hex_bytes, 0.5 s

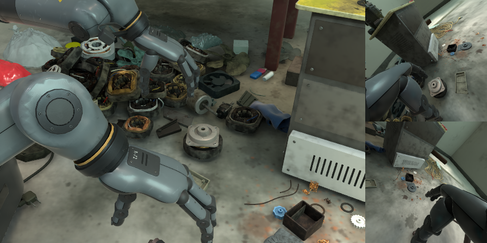R -32 409 337, 0 100 0, 100 0 1, 96, tips 17 -13 122, 29 106 124, 6 107 125, -18 107 121. L -34 420 693, 1 100 0, -100 1 -1, 81, tips 17 2 124, 28 -95 125, 6 -95 125, -17 -95 121. Camera 600, 0 59 81, 100 1 0

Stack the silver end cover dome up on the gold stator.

done
